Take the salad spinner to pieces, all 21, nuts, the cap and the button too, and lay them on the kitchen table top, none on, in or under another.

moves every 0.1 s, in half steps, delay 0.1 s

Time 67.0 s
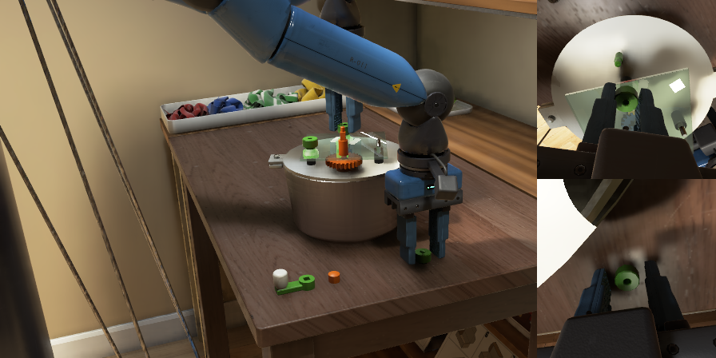C520 R553607447500600500596500527037e488503435 L531571489500600500594500466022e457504517

L500500500500384500500
L500500500500388500515
L500500500500408500509
L500500500500432500500
L500500500500464500500
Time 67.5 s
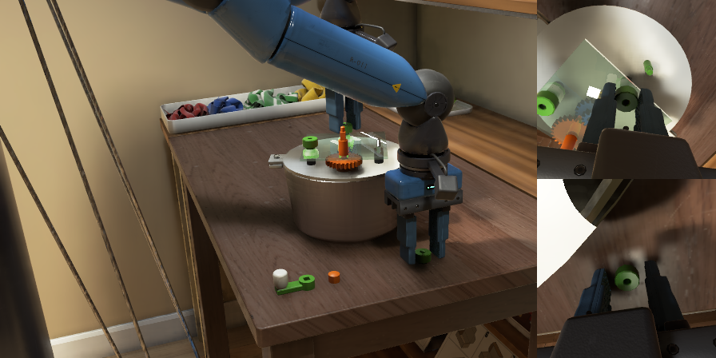C520 R553607447500600500596500527037e488503435 L531571489500600500583500555022e457504517

L500500500500488500500
hold
hold
hold
hold
L499498499500534500500
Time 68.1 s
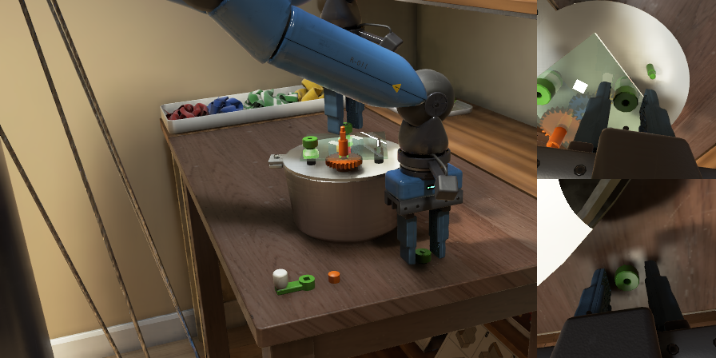C520 R553607447500600500596500527037e488503435 L531571489500600500580500559031e457504517

L499498499500570500500
L499500501500594500500
L499500501500608500500
L500500500500614500500
L500500500500616500500
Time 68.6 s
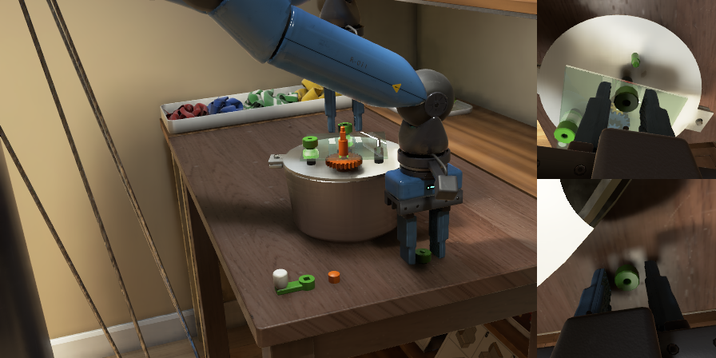C520 R553607447500600500596500527037e488503435 L531571489500600500597500474031e457504518

L500498500500616500500
L500498500500614500500
L500500500500616500500
L500500500500616500500
L499500501500616500500
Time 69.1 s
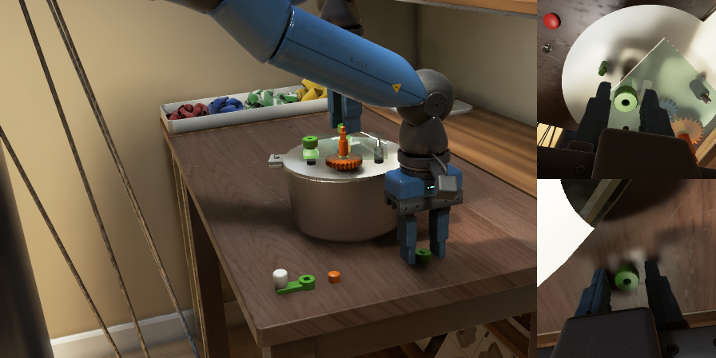C520 R553607447500600500596500527037e488503435 L531571489500600500519500402031e457504518

L499500501500616500500
L499500499500616500500
L499500499500616500500
L500500500500616500500
L500498500500616500500
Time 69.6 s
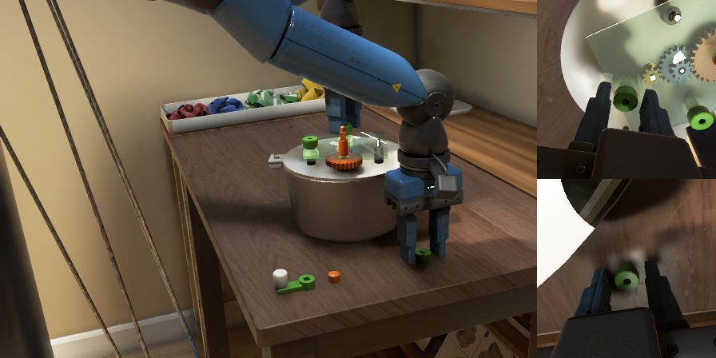C520 R553607447500600500596500527037e488503435 L531571489500600499419500441031e456504518

L500498500501616499500
L500500500501616499500
L500500500500616500500
L500498500500614500500
L500500500500616500500
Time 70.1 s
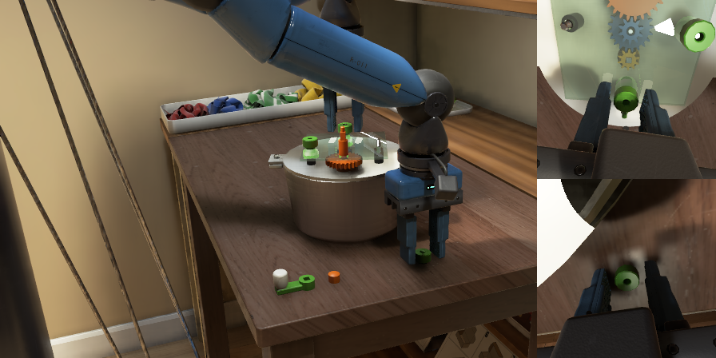C520 R553607447500600500596500527037e488503435 L531570489500600500411500546031e457504518

L499500499500616500500
L500498500500616500500
L500498500500612500484
L500500500500592500500
L500500500500562500500
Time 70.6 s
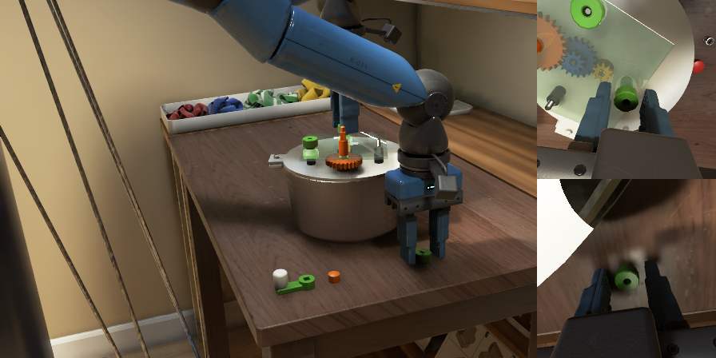C520 R553607447500600500596500527037e488503435 L531571489499600500496500600031e457504517

L500500500500504500500
L500498500500446500500
L500498500500410500500
L500498500500392500500
L500498500500384500490
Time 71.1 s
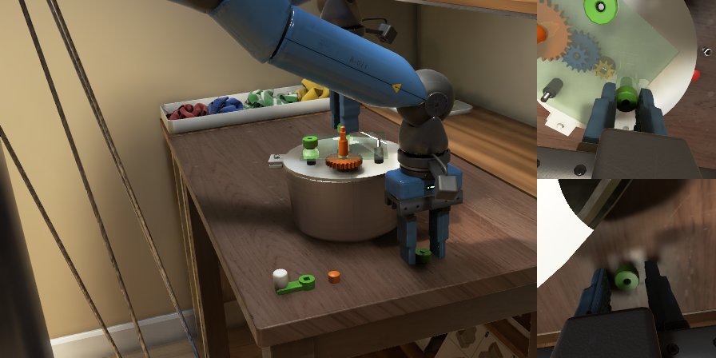C520 R553607447500600500596500527037e488503435 L531571489499600500448500585023e457504518

L500498500500384500500
L500498500500384500500
L500498500500384500500
L500498500500384500500
L500498500500384500500
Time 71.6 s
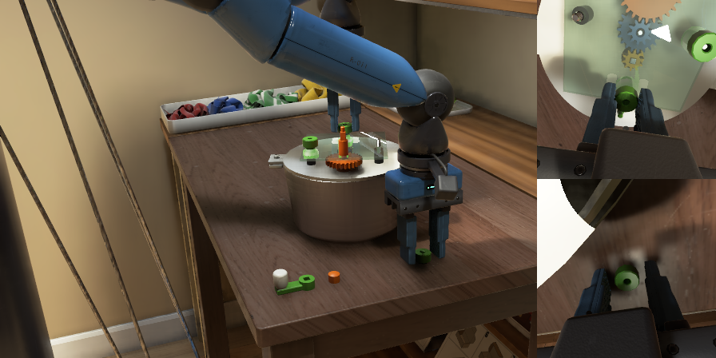C520 R553607447500600500596500527037e488503435 L531571489500600499401500490022e457504518

L500498500500384500500
L500498500500384500500
L500498500500384500500
L500498500500384500500
L500498500500386500500
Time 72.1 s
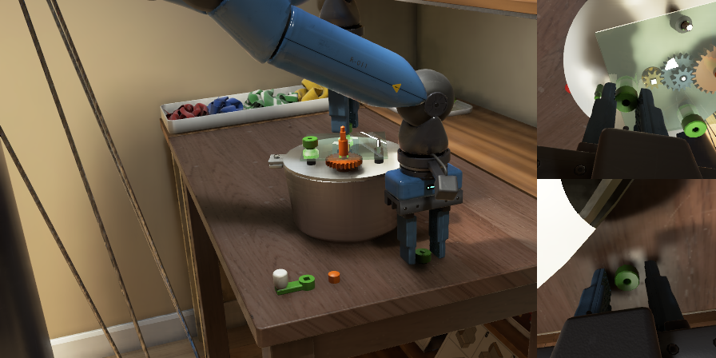C520 R553607447500600500596500527037e488503435 L531571489501600500466500406022e456504518

L500498500500384500500
L500498500500384500500
L500498500500384500500
L500498500500384500500
L500498500500384500500
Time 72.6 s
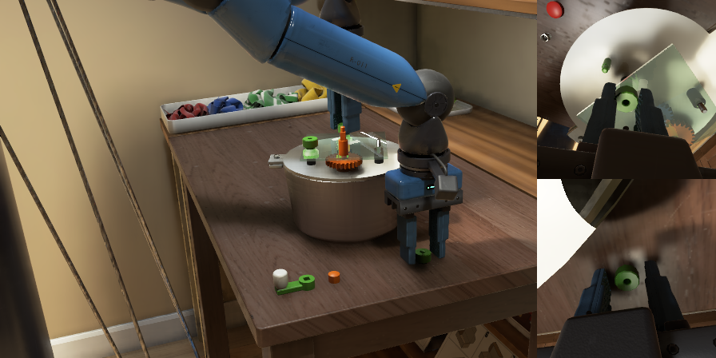C520 R553607447500600500596500527037e488503435 L531570489500600501570500428022e457504517

L500498500500384500500
L500498500500384500500
L500498500500384500500
L500498500500388500514
L500498500500408500509
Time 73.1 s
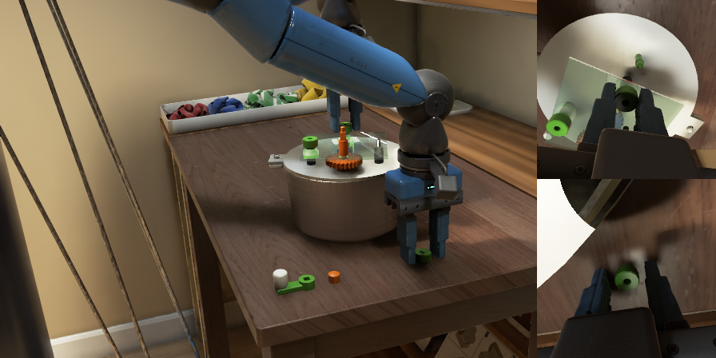C520 R553607447500600500596500527037e488503435 L531570489500600501595500531022e457504517

L500498500499432499500
L500498500499462499500
L497500500
hold
hold
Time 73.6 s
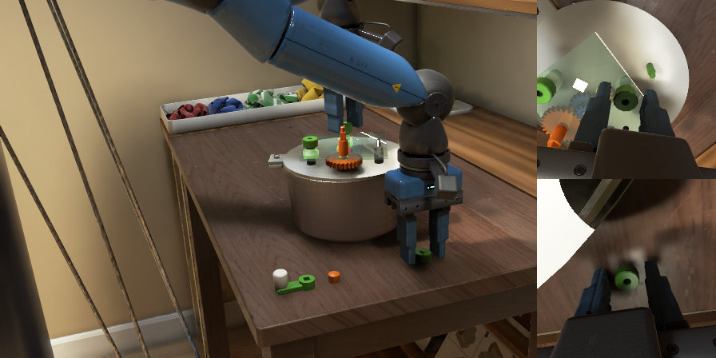C520 R553607447500600500596500527037e488503435 L531570489500600500580500559031e457504518

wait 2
L499500501501534501500
L499500501501570501500
L500500500500592500500
L501500499499608499500
L500498500500614500500
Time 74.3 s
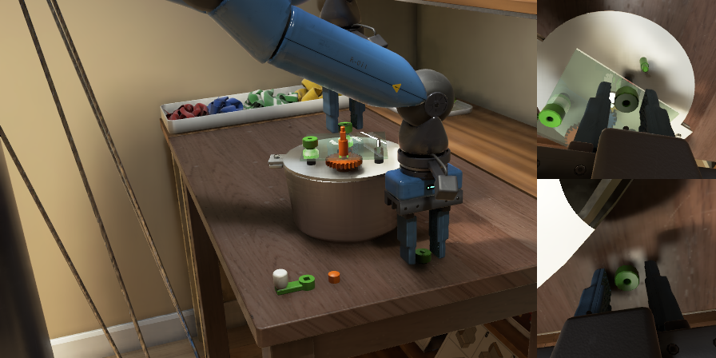C520 R553607447500600500596500527037e488503435 L531570489500600500600500507031e457504518

L499498501500616500500
L500500500500616500500
L500500500500616500500
L500500500500616500500
L500500500500616500500
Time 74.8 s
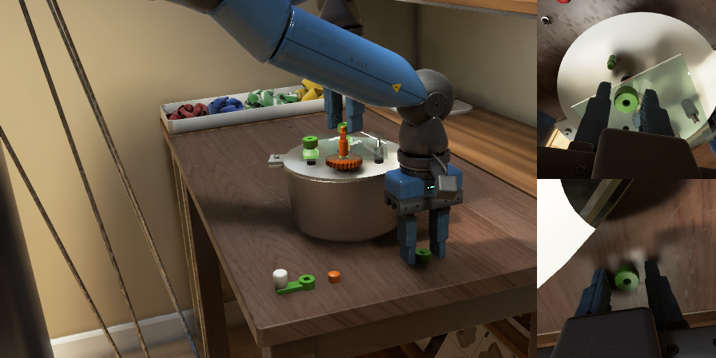C520 R553607447500600500596500527037e488503435 L531570489500600500550500413031e457504518

L499500499500616500500
L499498499500614500500
L500498500500614500500
L500500500500616500500
L500500500500616500500
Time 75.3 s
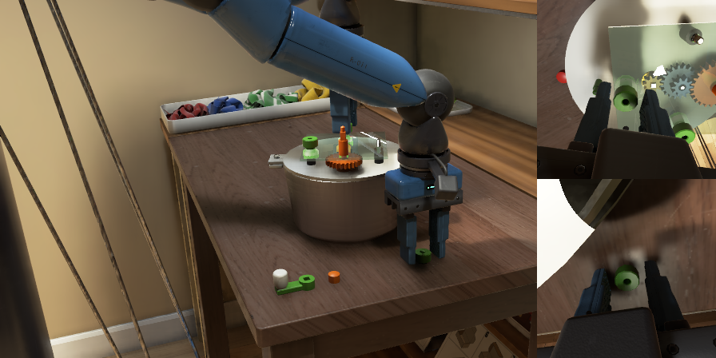C520 R553607447500600500596500527037e488503435 L531570489500600500444500417031e457504518

L500500500501616499500
L499500501501616499500
L497500500500616500500
L500498500500616500500
L500498500500616500500
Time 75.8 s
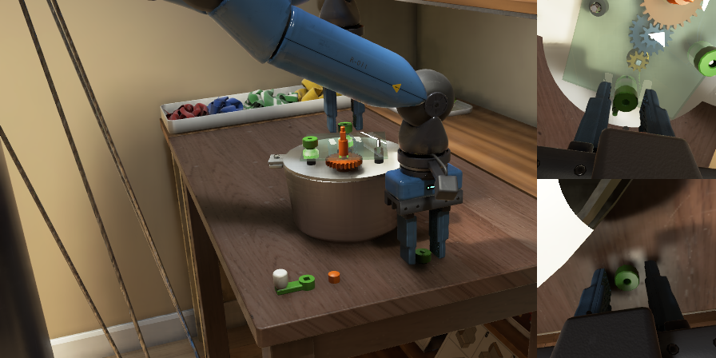C520 R553607447500600500596500527037e488503435 L531570489500600500401500515031e457504518

L500500500500616500500
L500500500500616500500
L500498500500616500500
L500498500500612500484
L500500500500592500500
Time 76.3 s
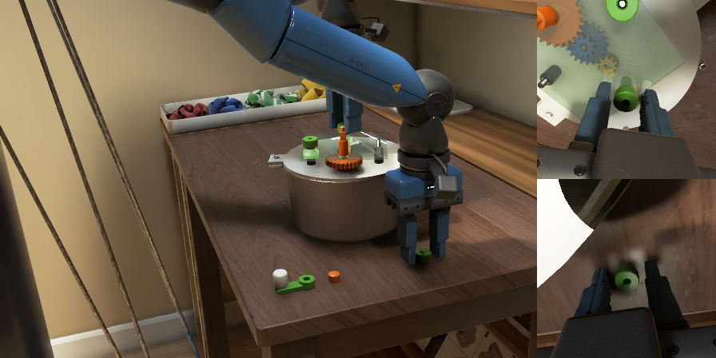C520 R553607447500600500596500527037e488503435 L531570489499600500470500595031e457504518

L500500500500562500500
L500500500499504499500
L500498500499446499500
L500498500500410500500
L500498500500392500500
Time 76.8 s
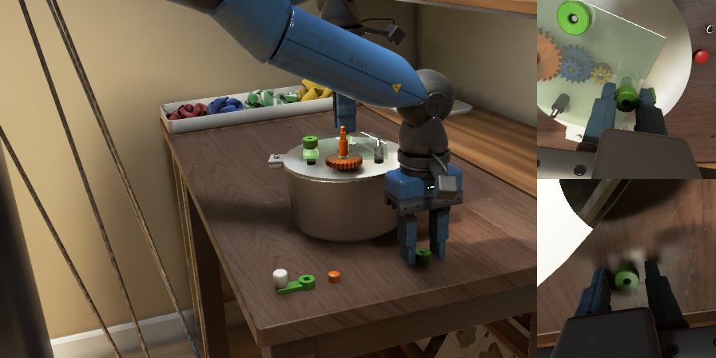C520 R553607446500600500596500527037e488503435 L531570489500600500477500597023e457504518

L500498500500384500490
L500498500500384500500
L500498500500384500500
L500498500500384500500
L500498500500384500500
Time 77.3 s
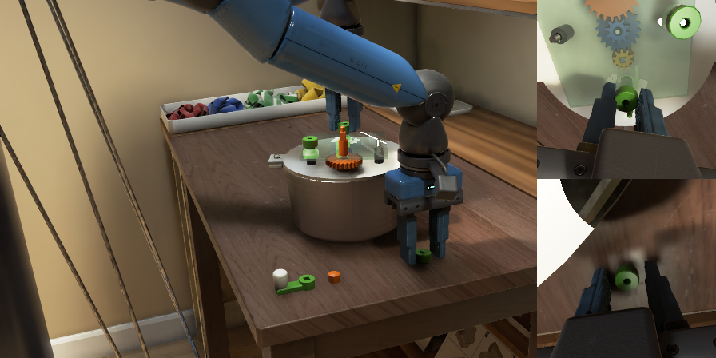C520 R553607446500600500596500527037e488503435 L531570489500600500403500523023e456504518

L500498500500384500500
L500498500500384500500
L500498500500386500500
L500498500500386500500
L500498500500384500500
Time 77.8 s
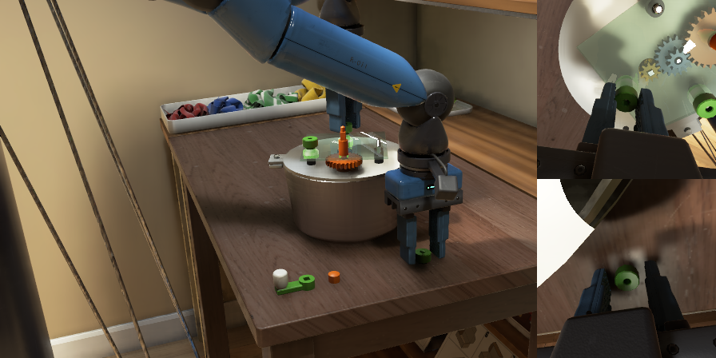C520 R553607447500600500596500527037e488503435 L531570489500600500437500423023e456504518

L500498500500384500500
L500498500500384500500
L500498500500384500500
L500498500500384500500
L500498500500384500500
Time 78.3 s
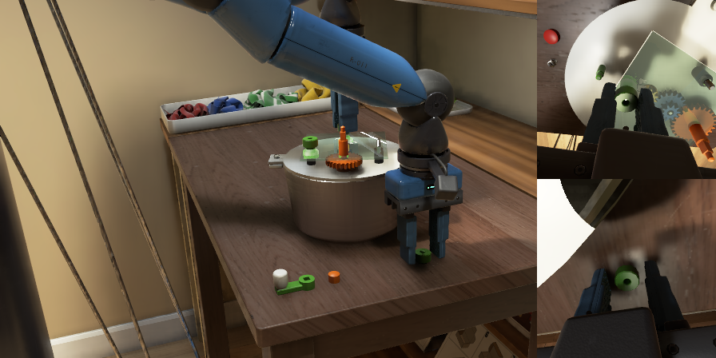C520 R553607447500600500596500527037e488503435 L531570489500600501542500409023e457504517

L500498500500384500500
L500498500500384500500
L500498500500384500500
L500498500500384500500
L500498500500388500514
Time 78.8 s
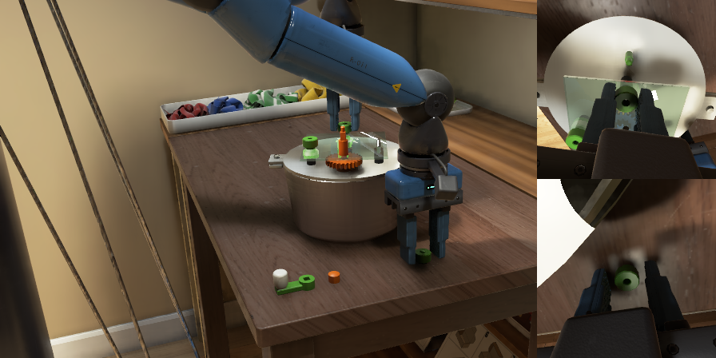C520 R553607447500600500596500527037e488503435 L531570489500600500600500498023e457504517

L500498500500406500509
L500498500500432500500
L499500499500464500500
L497500500500488500500
hold
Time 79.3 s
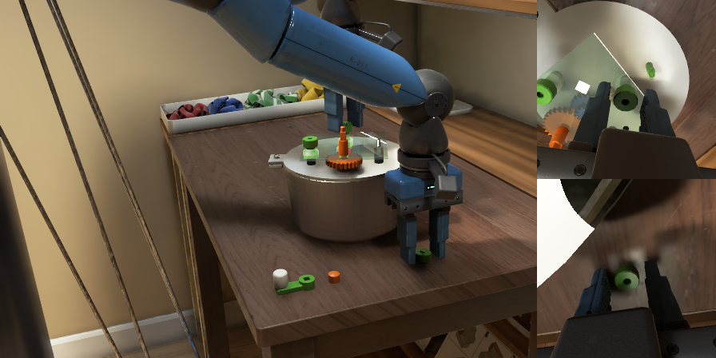C520 R553607447500600500596500527037e488503435 L531570489499600500581500559032e457504518

L500500500
hold
hold
L500498500500534500500
L500498500500570500500
L500500500500592500500
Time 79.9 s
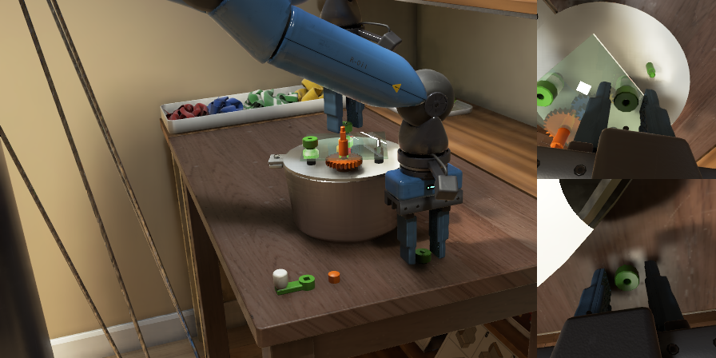C520 R553607447500600500596500527037e488503435 L531570489499600500590500544032e457504517

L500500500500608500500
L500500500500614500500
L500500500500616500500
L497500500500616500500
L497498500500616500500
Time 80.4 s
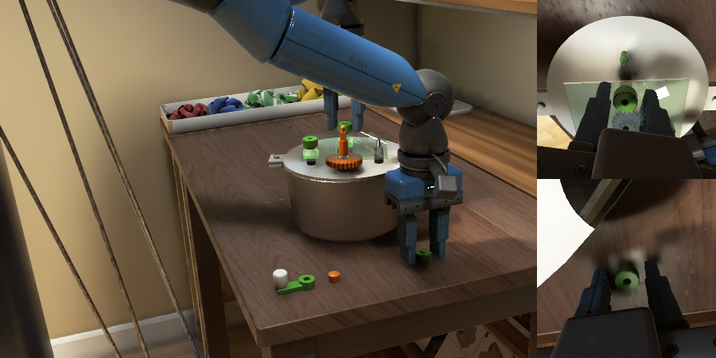C520 R553607447500600500596500527037e488503435 L531570489500600501582500443032e457504517

L500498500500616500500
L500500500500616500500
L500500500500616500500
L499500501500616500500
L499500501500616500500
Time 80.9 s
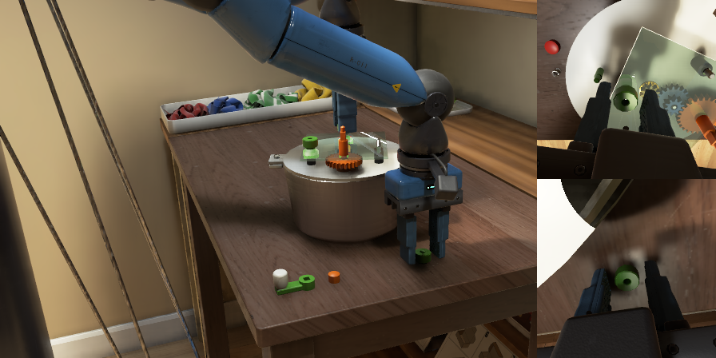C520 R553607447500600500596500527037e488503435 L531570489501600500485500401032e456504518

L500500500500616500500
L500500500500616500500
L499500499500614500500
L499500499500614500500
L500498500500616500500
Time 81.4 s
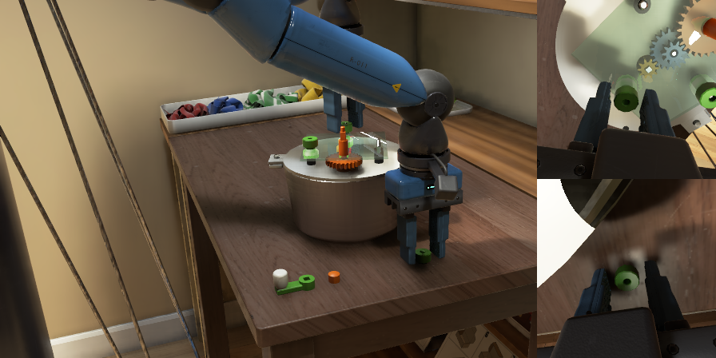C520 R553607447500600500596500527037e488503435 L531570489500600499405500470032e456504518

L500498500501616499500
L500500500501616499500
L499500501500616500500
L500498500500616500500
L500498500500616500500
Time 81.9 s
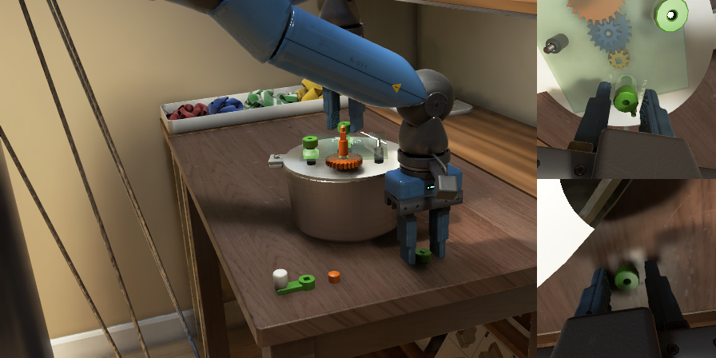C520 R553607447500600500596500527037e488503435 L531570489500600500432500573032e457504518

L500500500500612500484
L500500500500592500500
L500500500500562500500
L499498499500504500500
L500498500500446500500
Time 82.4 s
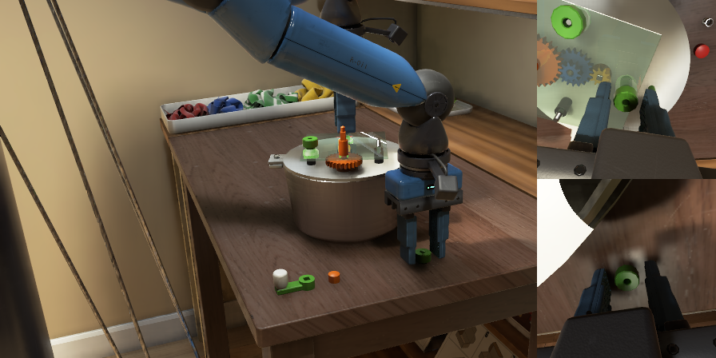C520 R553607447500600500596500527037e488503435 L531570489499600500505500600023e457504518

L500498500500410500500
L500498500500392500500
L500498500500386500500
L500498500500384500490
L500498500500384500500
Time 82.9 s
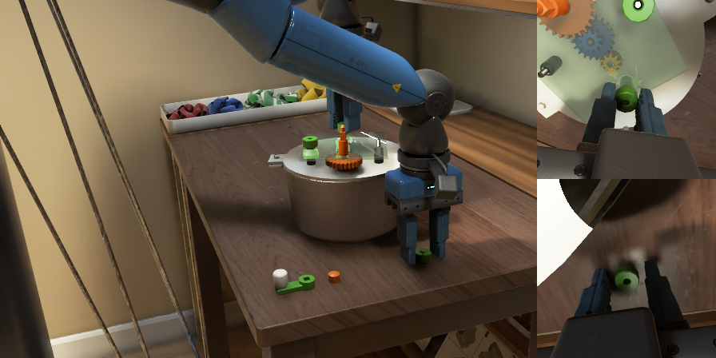C520 R553607447500600500596500527037e488503435 L531570489500600500423500563023e457504518

L500498500500382500500
L500498500500384500500
L500498500500384500500
L500498500500384500500
L500498500500384500500
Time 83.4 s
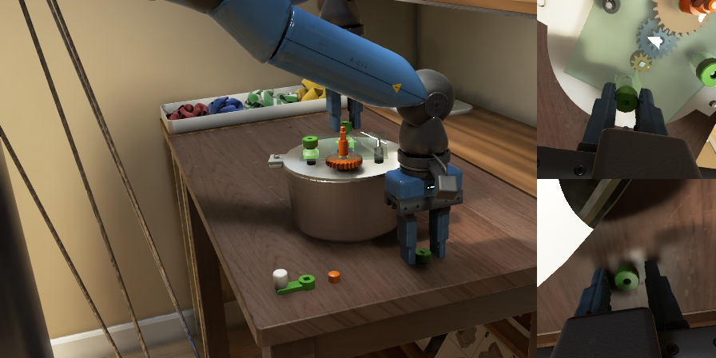C520 R553607447500600500596500527037e488503435 L531570489500600500410500457022e457504518

L500498500500384500500
L499498501500384500500
L499498501500384500500
L500498500500384500500
L500498500500384500500
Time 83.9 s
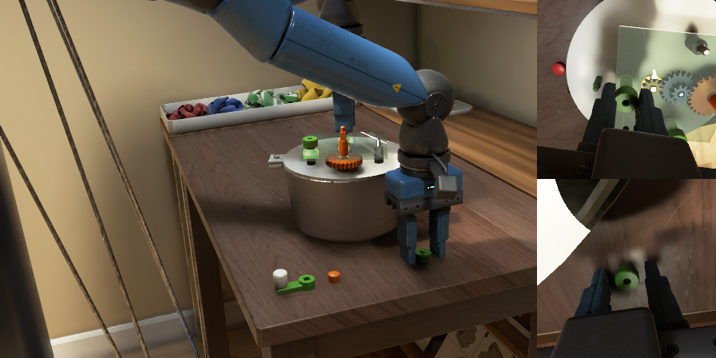C520 R553607446500600500596500527037e488503435 L531570489500600500499500400022e456504518

L499498499500384500500
L499498499500384500500
L500498500500384500500
L500498500500384500500
L499498501500386500500
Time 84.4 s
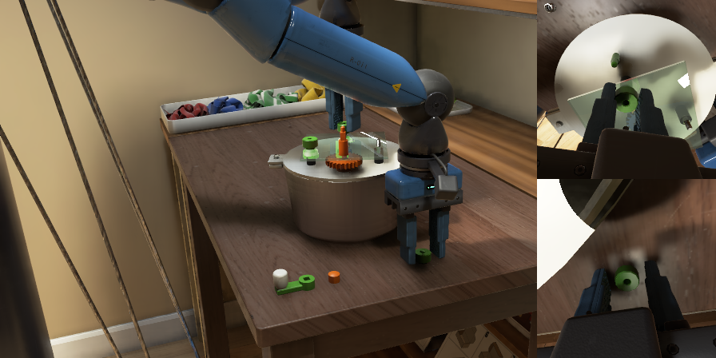C520 R553607447500600500596500527037e488503435 L531570489500600501590500456022e457504517

L499500501500386500500
L500500500500388500500
L500500500500406500500
L500498500499432499500
L500494500499464499500
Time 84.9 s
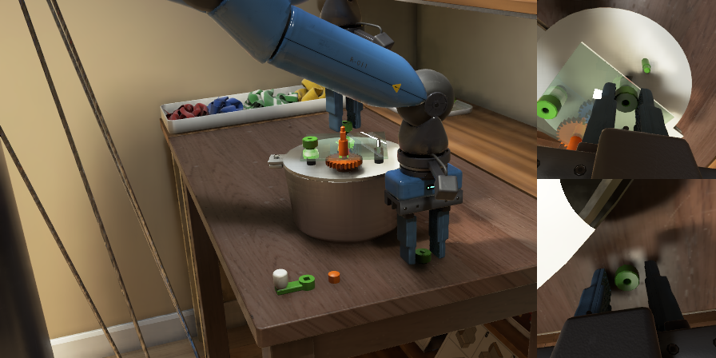C520 R553607447500600500596500527037e488503435 L531570489499600500586500551022e457504518

L500492500500488500500
hold
hold
hold
R500488500 L499492499
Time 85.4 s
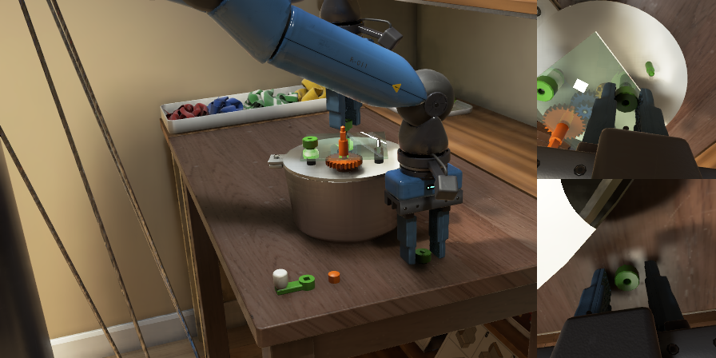C520 R553607447500600500596500527037e488503435 L531569489500600500580500559022e457504518

R500472500500508500500 L499482504500508500500
R497448500500544500500 L495468526500542500500
R496426502500582500500 L491460549500576500500
R493418505500598500500 L489474568500594500500
R492420506500600500500 L488492581501598501500
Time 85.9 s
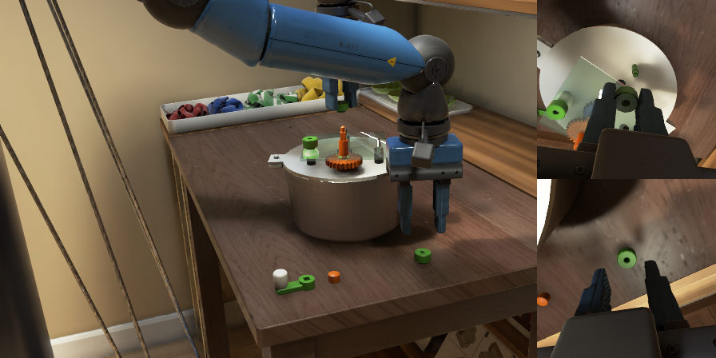C520 R552592447501600500597499475037e477508433 L530562499500600500599500513022e453506522

R489422509501600501500 L488504584501598501500
R486422512501600501500 L488510584500600500500
R479426516500598503500 L489516583500600500500
R475428521500598503500 L489524580501600499500
R469432525500600500500 L489532577501600499500
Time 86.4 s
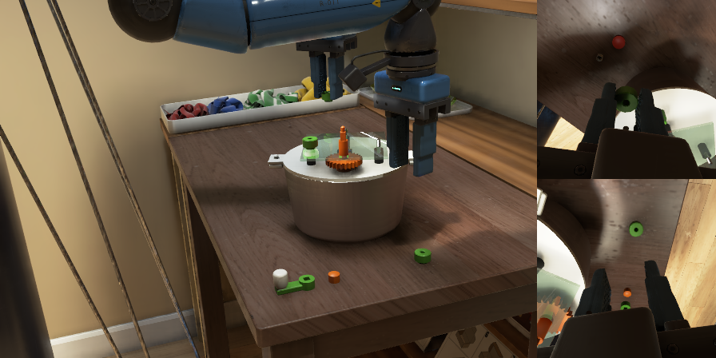C520 R548570451500600500536500407037e470510433 L527565522500600500568500427022e447509529

R462436530500600500500 L489540574503600500500
R453444536501600501500 L490548567501600499500
R449454540501600501500 L491556560500600500500
R444466543500600503500 L492566550500600500500
R440478548500600503500 L495572541501600499500
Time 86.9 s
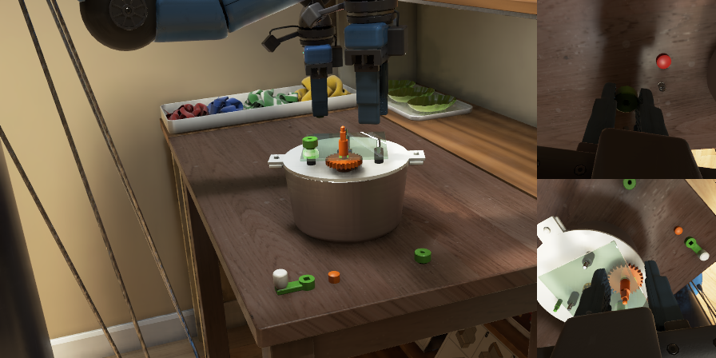C520 R535556461500600500444500417037e461512433 L524580540500600499478499402022e446509534

R438486549500598500500 L496574531501598499500
R438496546500596500500 L497576521501596499500
R442512545501596501500 L498576514501594499500
R451536539501598501500 L499572510501588499500
R462554530500596500500 L502560504501572499500
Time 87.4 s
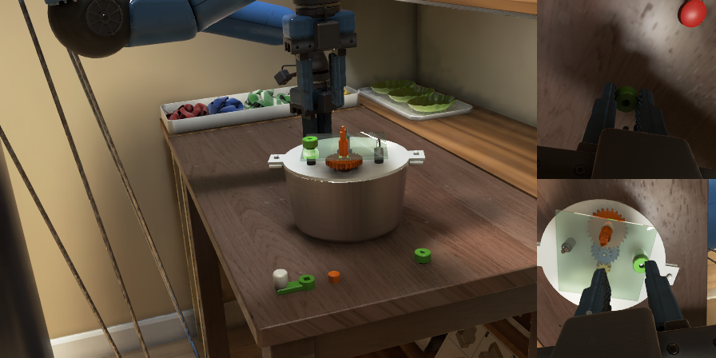C520 R519558473500600500400500497037e452513431 L523602546500600500410500457022e453507537

R479550516500576500500 L500538500500538500500
R493538505503552500500 L500518497
R499518501503526500500 L499506499
L500500500
hold
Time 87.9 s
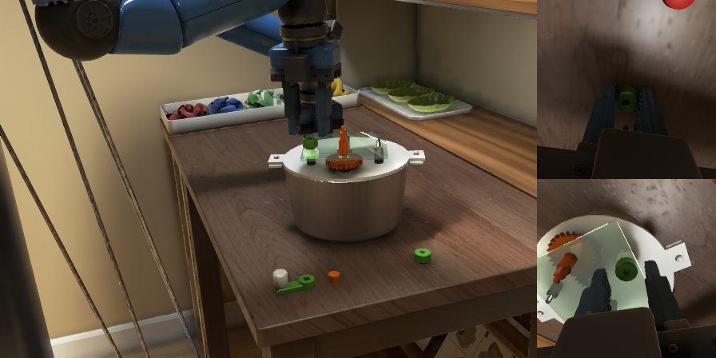C520 R516566476500600500408500538037e450513430 L523608546500600500404500473022e457505537

hold
R500510500 L500500500500500500514
R503518500
R501518499
R500516500
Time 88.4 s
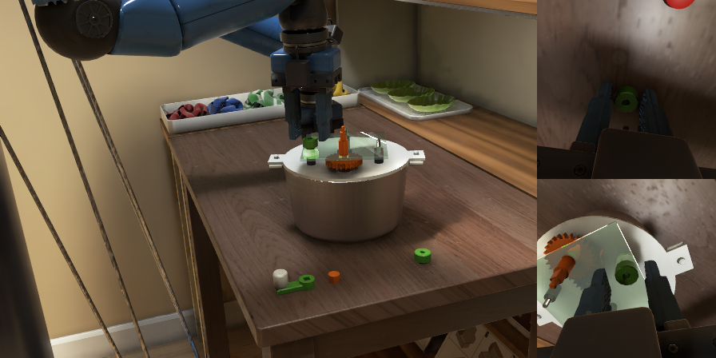C520 R516569476500600500408500538037e450513430 L523608546500600500404500473036e457505537

R500510500
hold
hold
R500500500499500499464
hold
hold
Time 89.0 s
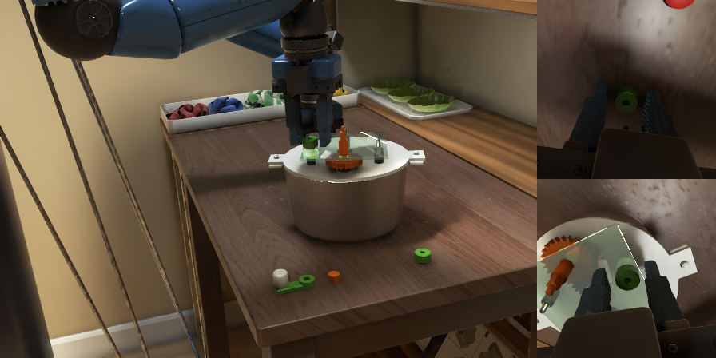C520 R516571476500600500407500538036e450513430 L523608546500600500404500473036e457505537

hold
R500498500
hold
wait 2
R500498500500466500500
R500498500500430500500
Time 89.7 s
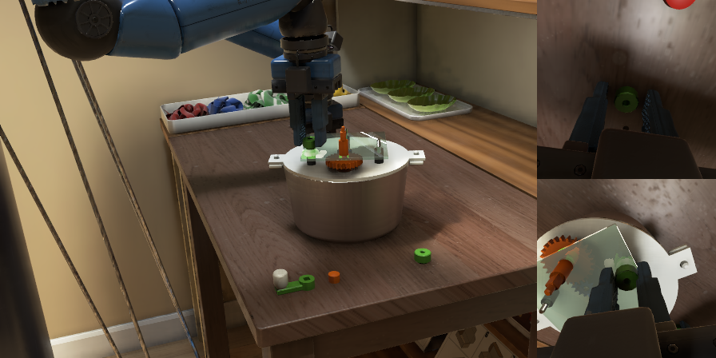C520 R516571476500600500406500535023e450513430 L523608546500600500404500473036e457505537

R500498500500406500500
R500498500500392500500
R500498500500386500500
R500498500500384500500
R500498500500384500500
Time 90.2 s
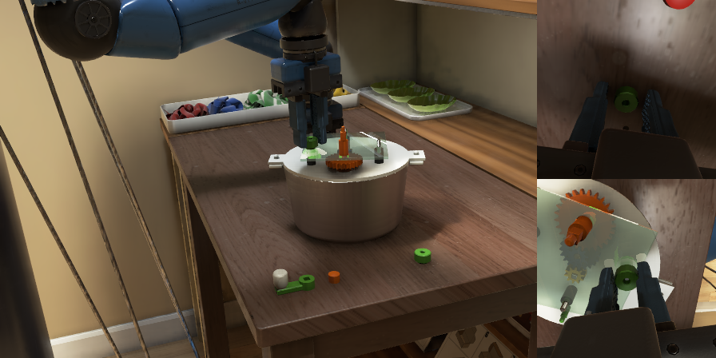C520 R516571476500600500419500442023e450513430 L523608546500600500404500473036e457505537

R500498500500384500500
R500498500500384500500
R500498500500384500500
R500498500500384500500
R501498501500384500500
